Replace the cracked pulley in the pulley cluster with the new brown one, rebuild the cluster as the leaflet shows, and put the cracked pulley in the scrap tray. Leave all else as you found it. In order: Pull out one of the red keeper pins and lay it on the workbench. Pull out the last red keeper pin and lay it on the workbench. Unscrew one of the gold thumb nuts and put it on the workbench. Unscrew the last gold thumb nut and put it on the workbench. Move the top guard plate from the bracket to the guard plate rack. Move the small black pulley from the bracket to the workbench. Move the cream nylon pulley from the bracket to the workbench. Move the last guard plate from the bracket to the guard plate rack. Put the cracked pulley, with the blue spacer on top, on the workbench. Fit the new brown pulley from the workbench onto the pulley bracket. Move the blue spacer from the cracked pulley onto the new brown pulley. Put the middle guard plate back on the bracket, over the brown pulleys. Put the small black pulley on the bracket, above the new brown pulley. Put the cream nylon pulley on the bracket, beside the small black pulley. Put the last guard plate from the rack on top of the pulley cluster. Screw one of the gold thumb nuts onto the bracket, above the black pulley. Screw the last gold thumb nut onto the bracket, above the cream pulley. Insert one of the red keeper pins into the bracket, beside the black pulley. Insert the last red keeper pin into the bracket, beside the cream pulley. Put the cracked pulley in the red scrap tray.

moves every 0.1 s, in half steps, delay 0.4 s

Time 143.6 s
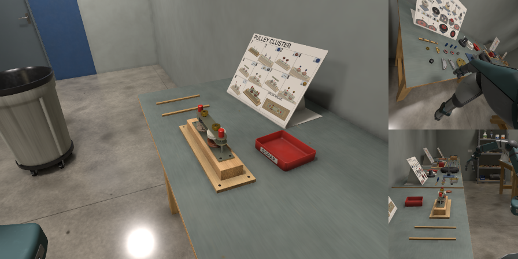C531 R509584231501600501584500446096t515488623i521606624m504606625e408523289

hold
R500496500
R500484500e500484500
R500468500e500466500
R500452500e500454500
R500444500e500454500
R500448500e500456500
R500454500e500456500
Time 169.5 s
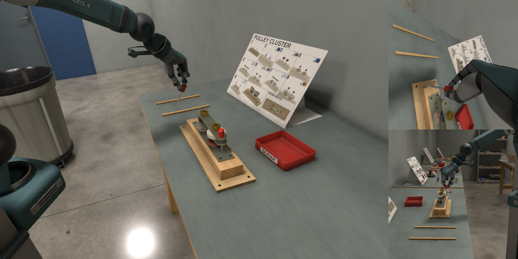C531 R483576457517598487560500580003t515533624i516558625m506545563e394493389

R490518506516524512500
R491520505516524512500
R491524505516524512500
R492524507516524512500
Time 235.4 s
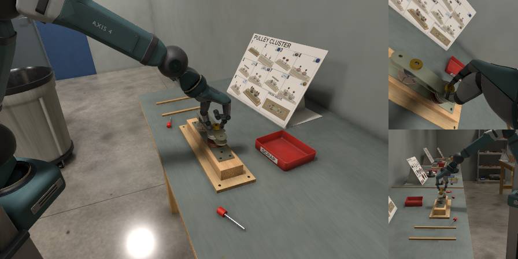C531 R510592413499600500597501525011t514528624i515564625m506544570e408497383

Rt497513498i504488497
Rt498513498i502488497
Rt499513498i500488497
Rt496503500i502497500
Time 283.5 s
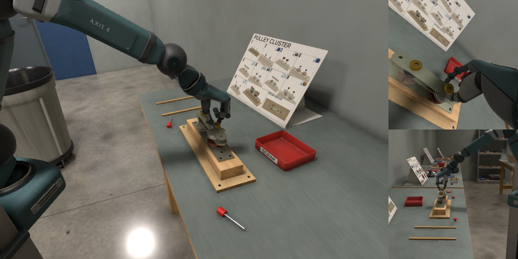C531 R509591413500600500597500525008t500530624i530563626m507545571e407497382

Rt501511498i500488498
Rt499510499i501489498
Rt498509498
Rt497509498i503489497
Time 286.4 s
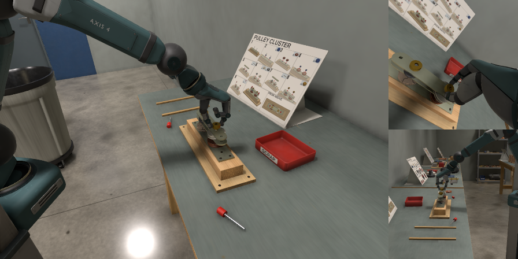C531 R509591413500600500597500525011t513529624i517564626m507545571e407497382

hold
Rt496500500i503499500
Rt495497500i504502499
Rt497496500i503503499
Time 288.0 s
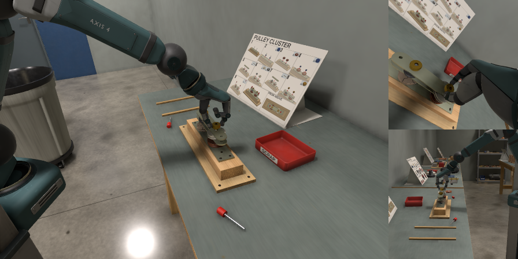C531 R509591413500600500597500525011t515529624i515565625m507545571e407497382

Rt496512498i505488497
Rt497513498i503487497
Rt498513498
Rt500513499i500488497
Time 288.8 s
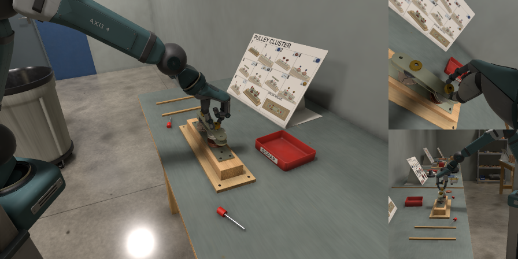C531 R509591413500600500597500525004t503533624i527560626m507545571e407496382

Rt508492500i493507500
Rt514492500i488507500
Rt514494500i487505500
Rt509500499i491499499
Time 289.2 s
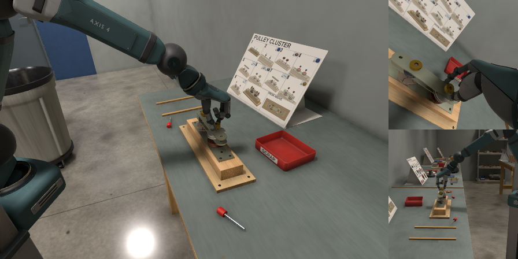C531 R509591413500600500597500525005t498533624i531561626m507545571e407497382

Rt504507499i496493499
Rt502511498i500488498
Rt499511498i501488498
Ri502489497
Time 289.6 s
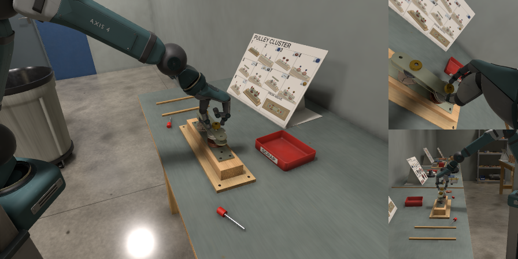C531 R509591413500600500597500525017t513525624i518568626m507545571e407497382

Rt498509498i503489497
Rt497510498i504489497
Rt496511498i505489497
Rt496512498i505488497
Rt497513498i504488497
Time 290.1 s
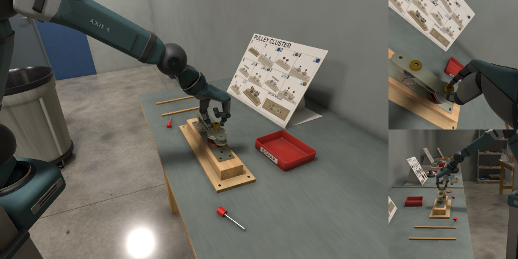C531 R509591413500600500597500525011t514529624i515565626m507545571e407497382

Rt499513498i502487497
Rt501512499i501488497
Rt498502501i503497500
Rt497499501i504500500
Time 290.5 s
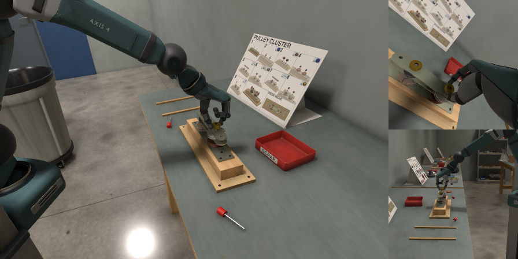C531 R509591413500600500597500525009t508530624i522563626m507545571e407497382

Rt496497500i504502500
Rt499496500i501504500
Rt504493500i495507500
Rt512492500i489508500
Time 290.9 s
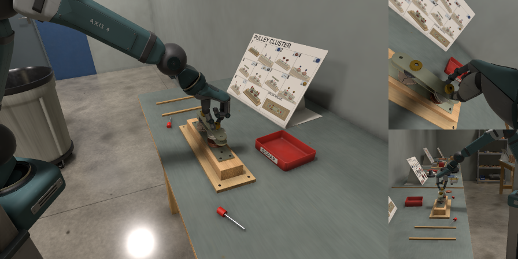C531 R509591413500600500597500525002t501535624i528559626m507545571e407496382

Rt515493500i486506500
Rt512498499i490502499
Rt506504499i494495499
Rt503510498i499490498
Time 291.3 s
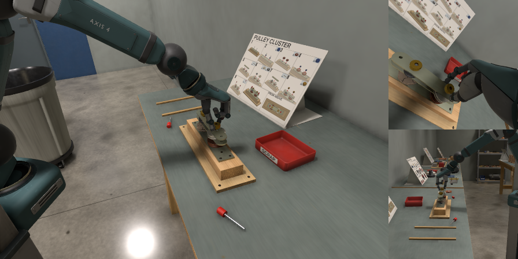C531 R509591413500600500597500525008t500530624i530563626m507545571e407497382

Rt501512498i500488498
Rt499510498i502489498
Rt498509498
Rt497510498i504489498
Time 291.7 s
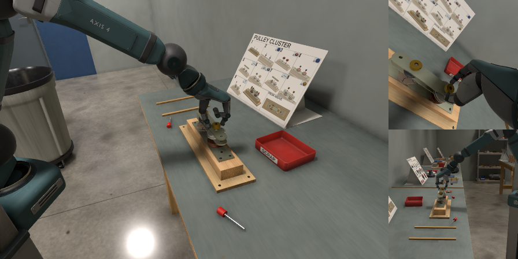C531 R509591413500600500597500525013t515527624i516566625m507545571e407497382

Rt496511498i504489497
Rt496512498i505488497
Rt496513498i504488497
Rt498513498i504487497
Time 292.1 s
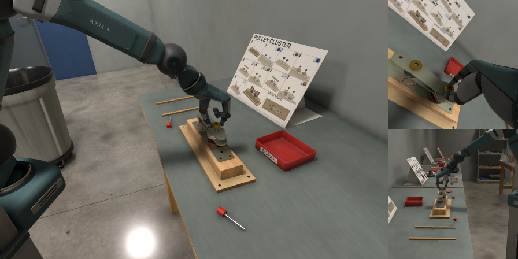C531 R509591413500600500597500525011t514529624i516565626m507545571e407497382

Rt500513498
Rt502512499i500488497
Rt497500500i502499500
Rt496497500i504502500
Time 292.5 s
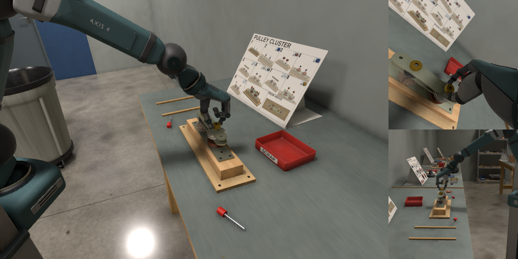C531 R509591414500600500597500525008t507531624i523563626m507545571e407496382

Rt497496500i503504500
Rt502494500i498506500
Rt509492500i491508500
Rt514492500i486507500
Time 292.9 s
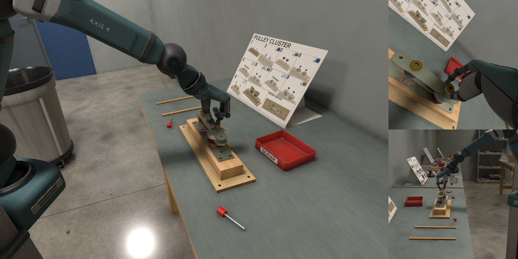C531 R509591413500600500597500525001t501535624i529558626m507545571e407496382

Rt514496500i488503500
Rt509501499i493498499
Rt504508499i498492499
Rt501512498i500488498
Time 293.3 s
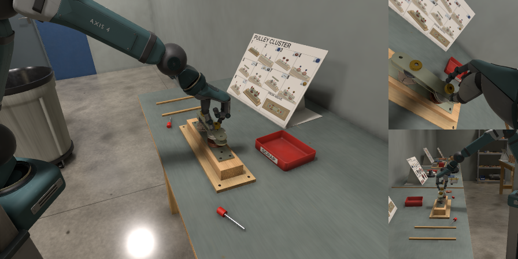C531 R509591413500600500597500525011t502529624i527565626m507545571e407497382

Rt498510499i501489498
hold
Rt497510498i503489497
Rt497510498i505489497
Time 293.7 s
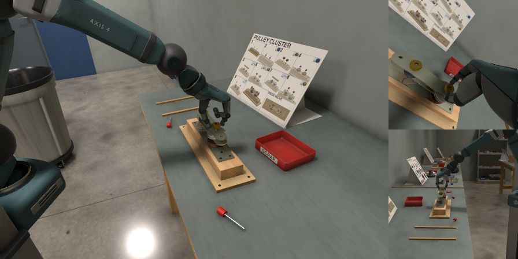C531 R509591413500600500597500525013t515527623i516566625m507545571e407497382

Rt496511498i505488497
Rt496512498i505488497
Rt497513498i503488497
Rt499513498i502488497
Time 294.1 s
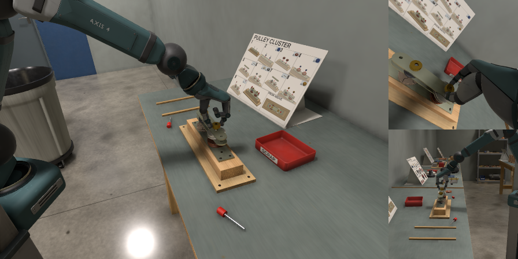C531 R509591413500600500597500525011t513529624i516565626m507545571e407496382

Ri500488497
Rt498502500i503498500
Rt497498500i504501500
Rt496497500i504502500
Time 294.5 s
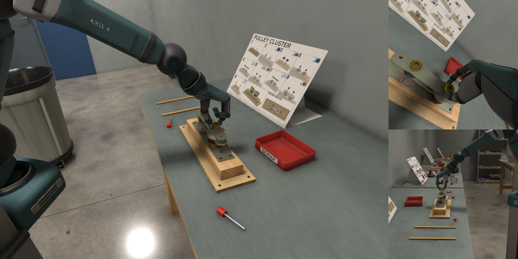C531 R509591413500600500597500525006t505532624i524562626m507545571e407497382

Rt499496500i500504500
Rt506493500i494507500
Rt513492500i488508500
Rt515493500i487506500
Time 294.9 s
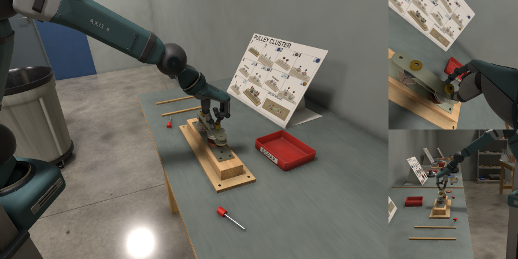C531 R509591413500600500597500525003t500534624i529559626m507545571e407496382

Rt510498500i490501500
Rt505505499i495494499
Rt502511498i499489498
Rt501512498i501488498
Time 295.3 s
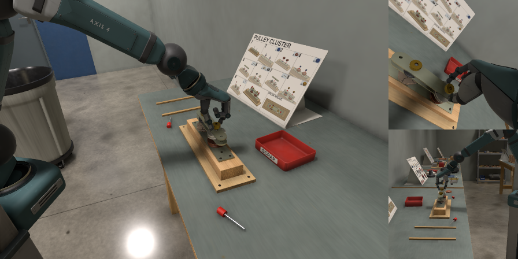C531 R509591413500600500597500525013t505528624i525566626m507545571e407497382

Rt498510499i502489498
Ri503489498
Rt497510498i504489497
Rt497511498i505489497
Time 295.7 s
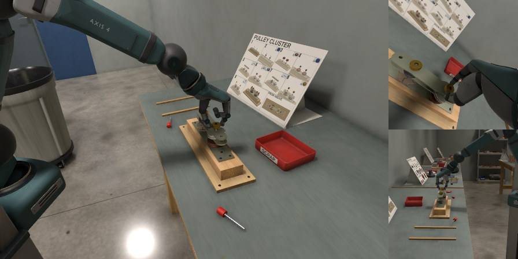C531 R509591413500600500597500525012t515528623i515565625m507545571e407497382

Rt496512498i505488497
Rt497513498i504488497
Rt499513498i503488497
Rt501512498i501488497
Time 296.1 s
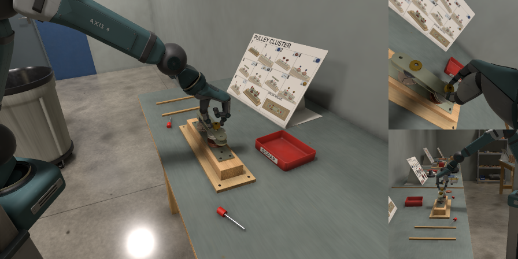C531 R509591413500600500597500525011t512529624i518564626m507545571e407496382

Rt502511499
Rt497500501i503500500
Rt496497501i504502500
Rt498496500i503504500
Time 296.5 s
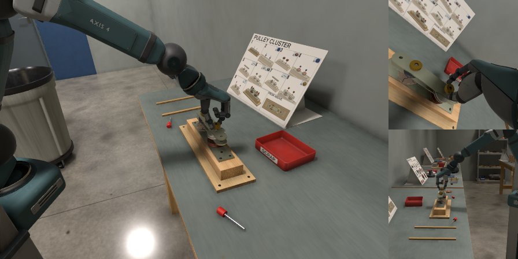C531 R509591413500600500597500525005t504533624i525561626m507545571e407497382

Rt503493500i497506500
Rt510492500i490508500
Rt515492500i486507500
Rt513496500i489503500
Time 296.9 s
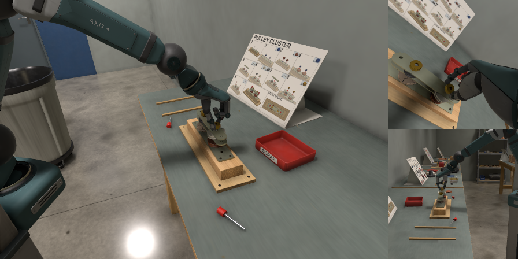C531 R509591413500600500597500525003t499534624i530559626m507545571e407496382

Rt508502499i494496499
Rt503509498i498490498
Rt501512498i500488498
Rt498510498i501489498
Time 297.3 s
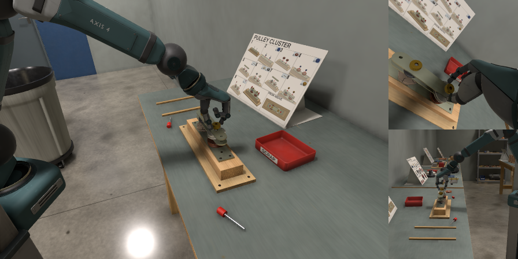C531 R509591413500600500597500525015t508526624i522568626m507545571e407497382

Ri502490498
Rt497510498i504489498
Rt497511498i505489497
Rt496512498i505489497
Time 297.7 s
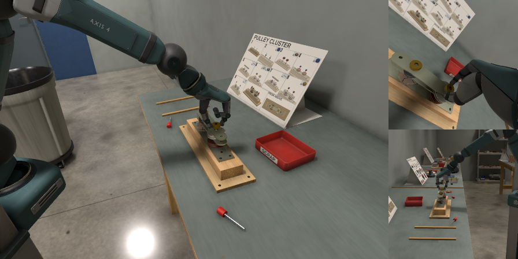C531 R509591413500600500597500525012t515528624i515565625m507545571e407497382

Rt496512498i504488497
Rt498513498i503488497
Rt500513498i502488497
Rt501512499i500488497
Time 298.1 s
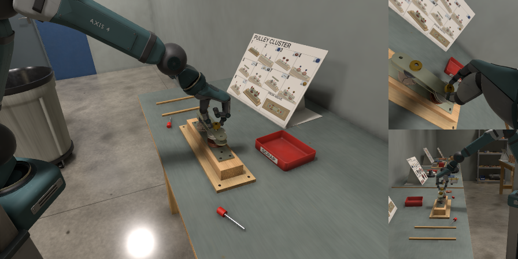C531 R509591413500600500597500525010t512529624i519564626m507545571e407496382

Rt497501500i502499500
Rt496498500i504502500
Rt497497500
Rt501494500i500505500
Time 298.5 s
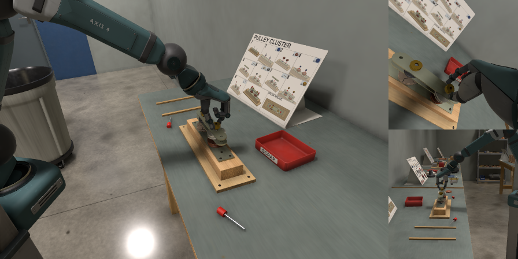C531 R509591413500600500597500525004t503534624i527560626m507545571e407497382

Rt508492500i493507500
Rt514492500i487508500
Rt514494500i486505500
Rt509500500i491499500
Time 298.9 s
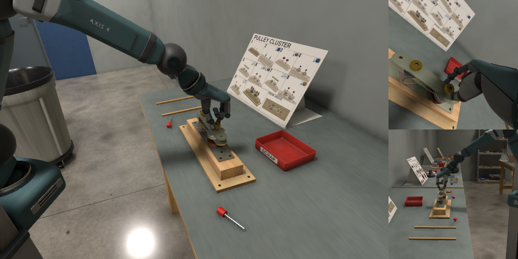C531 R509591413500600500597500525004t499533624i531560626m507545571e407497382

Rt504507499i496493499
Rt502512498i500488498
Rt499511498i502488498
hold
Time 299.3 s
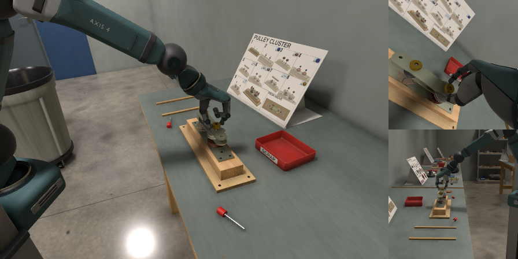C531 R509591413500600500597500525016t511525624i519568626m507545571e407497382

Rt498509498
Ri502490497
Rt499510498i502490497
Rt499510498i503490497
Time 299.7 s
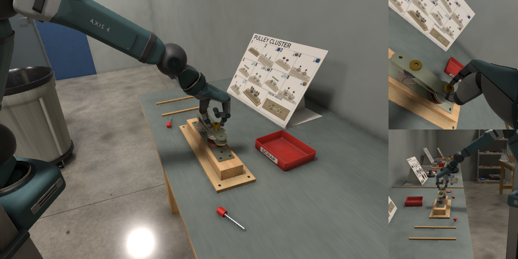C531 R509591413500600500597500525011t515529624i515565626m507545571e407497382

Rt499510498
Rt500510498i502490497
Ri501490497
Rt500500501i502500500
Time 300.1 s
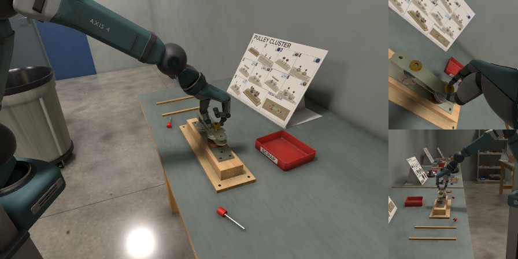C531 R509591413500600500597500525011t511529624i517564626m507545571e407497382

Rt499497500i502502500
Rt499496500i502504500
Rt500496500i500503500
Rt503497500i498503500
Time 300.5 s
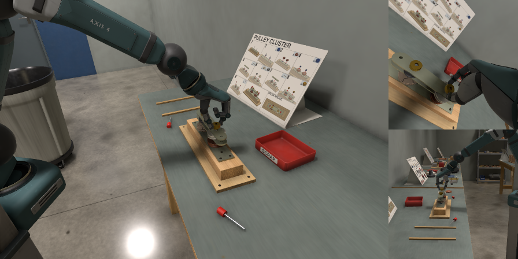C531 R509591413500600500597500525009t508530624i521563626m507545571e407497382

Rt506497500i495502500
Rt507498500i493502500
Rt505501500i495499500
Rt503506499i498495499
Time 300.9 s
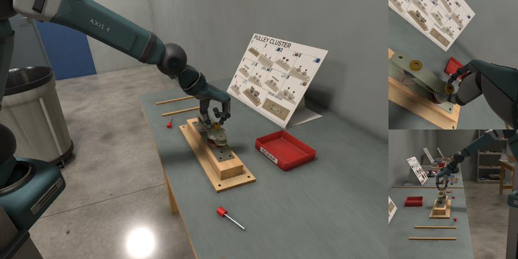C531 R509591413500600500597500525014t507526624i523567626m507545571e407497382

Rt502511498i500489498
Rt501512498i501488498
Rt498510498i501489498
hold
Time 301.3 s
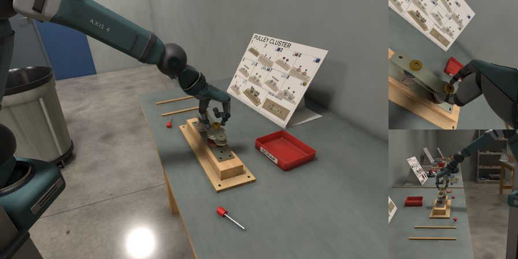C531 R509591413500600500597500525018t514524624i516569626m507545571e407497382

Rt499509498
Ri502490497
Rt500509498
hold
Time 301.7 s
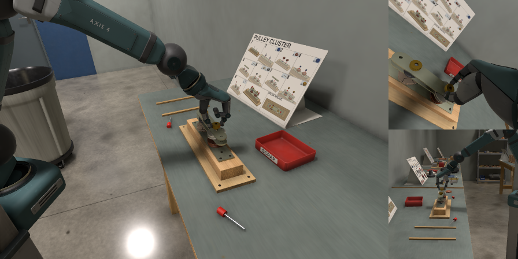C531 R509591413500600500597500525011t515529624i515565626m507545571e407497382

hold
hold
hold
Rt503507498i501493498
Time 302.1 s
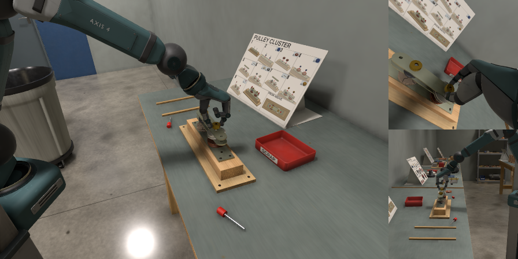C531 R509591413500600500597500525011t513529624i516565626m507545571e407497382

Rt502500499i501499499
Rt501495500i500504500
Ri500504500
Rt500497500i499503500
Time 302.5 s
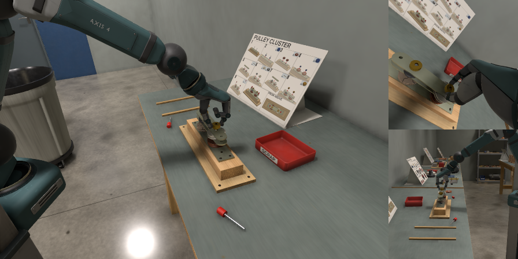C531 R509591413500600500597500525011t512529624i516564626m507545571e407497382

Rt501498500
Rt502499500i499501500
Rt499500500
Rt500501500m500499501
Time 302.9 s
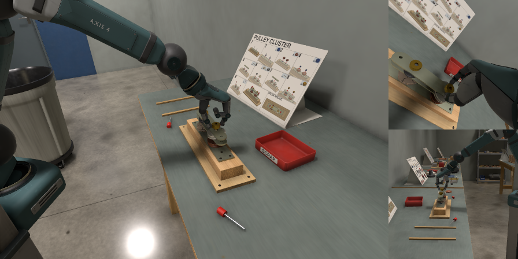C531 R509591413500600500597500525016t514525624i517568626m507545571e407497382

Rt500500501m499499503
Rt501500501m499499504
Rt501504501i499495500
Rt501505500m500500501
Rt501506500i500494500
Rt500506500
Rt500503499i501496499
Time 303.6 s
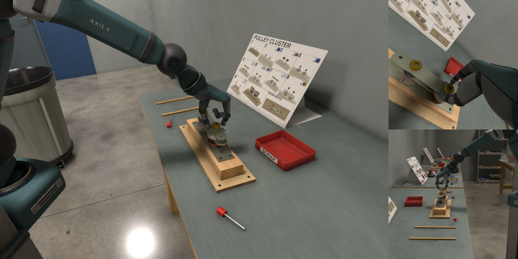C531 R509591413500600500597500525018t514524624i516569626m506544573e407497382

Rt500507498i501491498m500500498
Rt501511496i502487496m500500497
Rm500500497
Rt502513497i502487496m500500497
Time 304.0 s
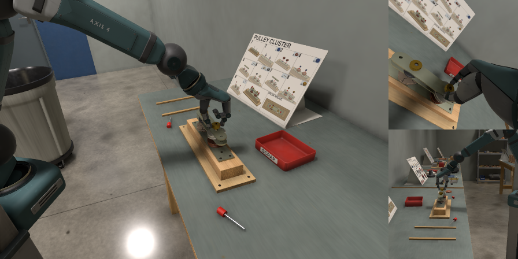C531 R509591413500600500597500525012t515528625i515566626m506543574e407497382

Rm500500497
Rm500500497
R499496498m500500497
R500496500
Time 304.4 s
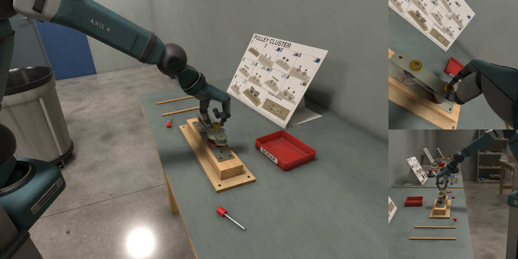C531 R509591413500600500597500525010t515529624i516564626m506544572e407497382

Rm500500497
R500498500
Rm500500497
R500496500
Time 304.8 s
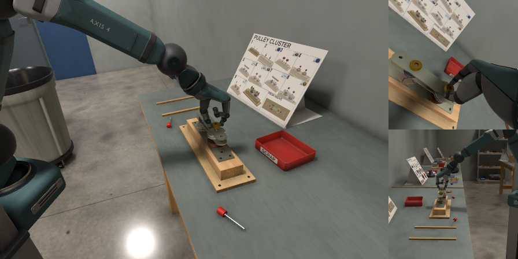C531 R509590413500600500597500525010t515529624i516564625m506544568e407496382

hold
R500496500m500501498
hold
hold
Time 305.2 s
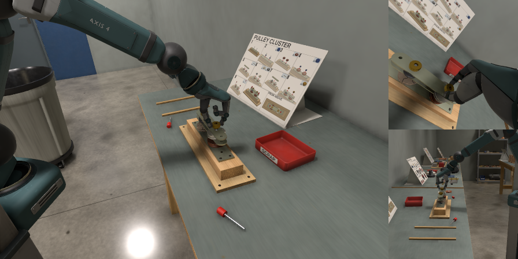C531 R509590413500600500597500525010t515529625i516564625m507544565e407496382

hold
R498480501
R496464500
R484460495
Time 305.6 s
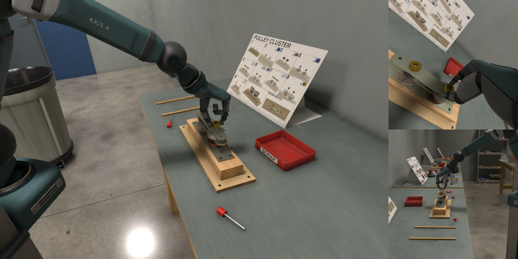C531 R509590413500600500597500525010t515529625i516564625m507545563e407496382

R472470490
R458492482
R448512476500502500500
R440526474
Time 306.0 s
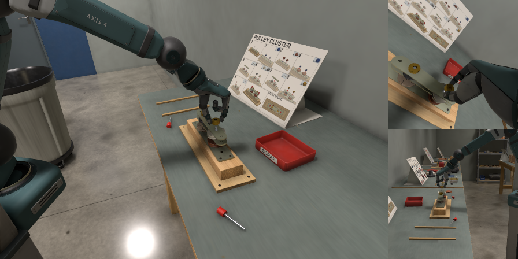C531 R509586413500600500597500525010t515529625i516564625m507545562e405495382

R435528474501502502500
R438536475501502502500
R444544478
R459556484498502501500
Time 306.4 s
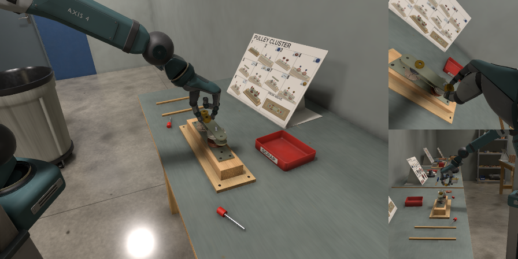C531 R501584410501600500597499525010t515529625i516564625m507545562e397492379

R473568488
R484572493
R491572496
R494566497
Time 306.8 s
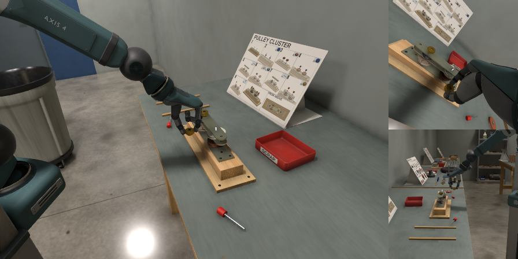C531 R487593405500600500597499523010t515529625i516564625m507545562e390490377

R495562498
R497552499
R500542500500500500500
R500524500
